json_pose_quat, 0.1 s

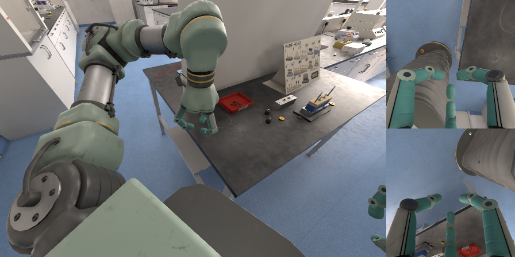R 326 -204 1032, 0 0 -100, 0 100 0, 41, tips 0 -29 146, 24 14 146, -24 14 146. L 331 211 1031, 0 0 -100, 98 21 0, 26, tips 0 21 132, 18 -10 133, -18 -10 133. Base. Head 37 46. Camera 88 48 1332, 56 42 -72, 60 -80 0
{"right": {"position": [0.326, -0.204, 1.032], "rotation": [0.000, 0.000, -1.000, 0.000], "gripper": 0.041, "thumb": [0.000, -0.029, 0.146], "index": [0.024, 0.014, 0.146], "middle": [-0.024, 0.014, 0.146]}, "left": {"position": [0.331, 0.211, 1.031], "rotation": [0.000, -0.628, -0.779, -0.001], "gripper": 0.026, "thumb": [0.000, 0.021, 0.132], "index": [0.018, -0.010, 0.133], "middle": [-0.018, -0.010, 0.133]}, "base": [0.000, 0.000, 0.000], "head": [0.642, 0.800]}

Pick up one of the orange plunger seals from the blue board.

{"right": {"rotation": [0.001, 0.000, -1.000, 0.000], "index": [0.025, 0.014, 0.147], "middle": [-0.025, 0.014, 0.147]}, "left": {"position": [0.332, 0.211, 1.031], "rotation": [0.001, -0.628, -0.779, -0.001], "thumb": [0.000, 0.021, 0.133], "index": [0.019, -0.010, 0.132], "middle": [-0.019, -0.010, 0.133]}, "base": [-0.018, 0.061, -0.101], "head": [0.640, 0.800]}
